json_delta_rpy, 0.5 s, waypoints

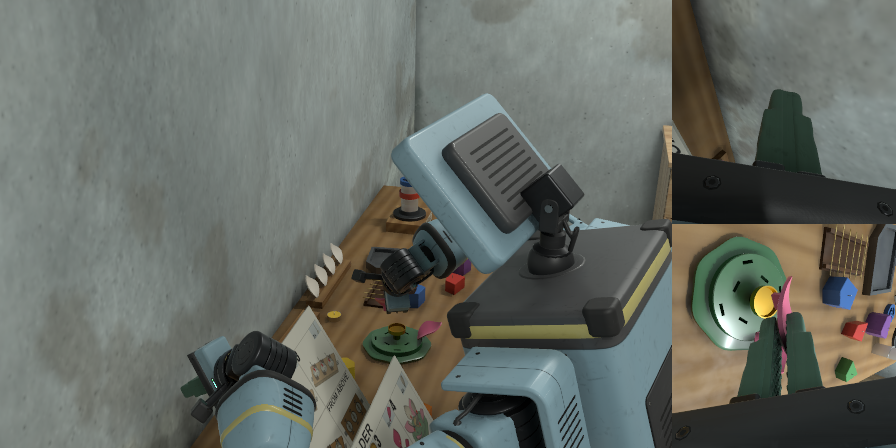R 535 -325 187, 45 -54 -71, 46 -55 70, 6. L 531 333 340, 82 -8 -57, 57 -4 82, 0. Base. Camera -265 1098 1096, 51 -76 -40, -84 -54 -2

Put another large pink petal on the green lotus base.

{"right": {"position": {"x": -26.1, "y": 0.2, "z": -90.8}, "rotation": {"roll": -1.7, "pitch": -1.4, "yaw": -9.8}, "grip": 0.00}, "left": {"position": {"x": 0.0, "y": -0.2, "z": 1.2}, "rotation": {"roll": 0.0, "pitch": -0.1, "yaw": 0.0}}, "base": {"forward": 0.0, "left": -0.1, "turn_left": 0.0}}
